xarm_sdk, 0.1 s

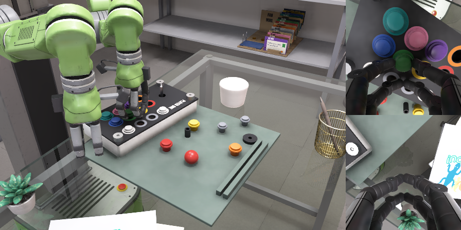R 462 -248 113, -3 -2 -100, 73 -68 -1, 0, tips 18 -4 147, 18 6 147, -18 6 146, -18 -4 146. L 408 -36 72, 0 0 -100, -30 95 0, 24, tips 19 19 147, 18 -20 147, -18 -7 142, -18 7 143. Base. Camera 912 -600 551, -47 69 -55, 84 55 -2
right.set_servo_cartesian([461.6, -248.1, 113.3, -179.6, 1.8, 47.0])
right.set_gripper_position(0)
right.move_thumb(18.2, -4.1, 146.5)
right.move_index(18.4, 6.2, 146.8)
right.move_middle(-18.4, 6.1, 146.3)
right.move_ring(-18.4, -4.5, 146.4)
left.set_servo_cartesian([408.1, -35.5, 72.1, -179.9, 0.0, -162.7])
left.set_gripper_position(161)
left.move_thumb(18.7, 19.3, 146.8)
left.move_index(18.4, -20.5, 146.7)
left.move_middle(-18.4, -6.6, 142.4)
left.move_ring(-18.4, 7.0, 142.7)
base.move(0.0, 0.0, 0.0)

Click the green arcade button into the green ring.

right.set_servo_cartesian([461.6, -248.0, 113.2, -179.7, 1.9, 46.9])
right.move_thumb(18.3, 5.5, 142.0)
right.move_index(18.4, -8.4, 139.9)
right.move_middle(-18.4, -6.4, 140.5)
right.move_ring(-18.4, 8.7, 140.3)
left.set_servo_cartesian([407.9, -35.2, 70.9, -180.0, 0.0, -162.7])
left.set_gripper_position(68)
left.move_thumb(18.7, 8.3, 142.9)
left.move_index(18.4, -4.6, 141.2)
left.move_middle(-18.4, -5.7, 142.5)
left.move_ring(-18.4, 5.6, 142.1)
